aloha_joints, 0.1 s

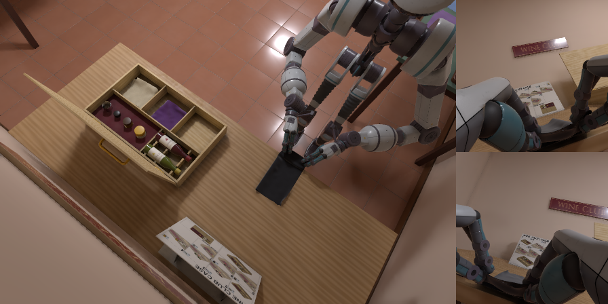R joints 9 21 -20 123 -20 -18 50, 600 -61 863, 68 41 -61, 67 -1 75, 0, tips 20 46 154, 31 63 155, 6 62 154. L joints 19 34 -36 123 -47 -27 87, 600 44 864, 67 -43 -60, -66 1 -75, 0, tips 21 -47 154, 30 -64 155, 6 -60 155. Torso joints 482. Base. Camera 1333 -40 2197, -37 -17 -91, -58 81 8
[0.332, 0.602, -0.622, 2.144, -0.812, -0.464, 1.515, 0.00, 0.021, -0.047, 0.154, 0.030, -0.064, 0.155, 0.006, -0.060, 0.155, 0.164, 0.368, -0.352, 2.155, -0.343, -0.309, 0.869, 0.00, 0.020, 0.046, 0.154, 0.031, 0.063, 0.155, 0.006, 0.062, 0.154, 0.482, 0.000, 0.000, 0.000]

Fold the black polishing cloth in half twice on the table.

[0.460, 0.691, -0.721, 2.189, -0.558, -0.617, 1.440, 0.00, 0.022, -0.063, 0.149, 0.029, -0.055, 0.152, 0.006, -0.056, 0.153, 0.248, 0.452, -0.410, 2.201, -0.230, -0.499, 0.896, 0.00, 0.022, 0.063, 0.149, 0.029, 0.052, 0.152, 0.006, 0.059, 0.153, 0.482, 0.000, 0.000, 0.000]
